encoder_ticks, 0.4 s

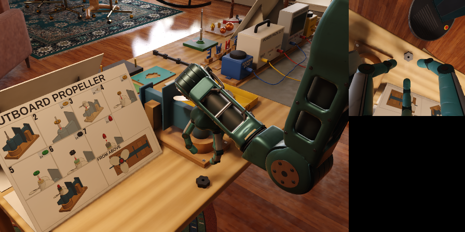R joints -18 -2 112 -41 -102 -107, 376 23 116, 0 0 -100, -39 92 0, 53, tips 0 -35 152, 30 18 152, -31 18 152. Torso joints 798. Base. Camera -204 387 674, 76 -35 -55, -41 -91 0
1840,2028,3318,1580,884,836,53,0,-35,152,30,18,152,-31,18,152,798,0,0,2048

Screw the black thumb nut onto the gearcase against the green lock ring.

1819,2027,3158,1593,985,968,53,0,-34,152,30,17,152,-31,18,152,798,0,0,2048
